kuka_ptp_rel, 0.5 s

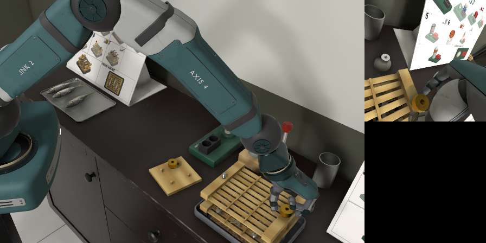R joints 15 42 96 13 6, 654 -137 964, -10 9 -99, 94 -33 -13, 23, tips 15 21 124, 15 74 125, 6 43 74. Torso joints 708. Base. Camera 343 -625 1597, 12 79 -60, 99 -15 1

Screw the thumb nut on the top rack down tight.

PTP_REL {A1 -1.92, A2 -0.53, A3 1.41, A4 -3.30, A5 -29.92}
GRIP(22.7)
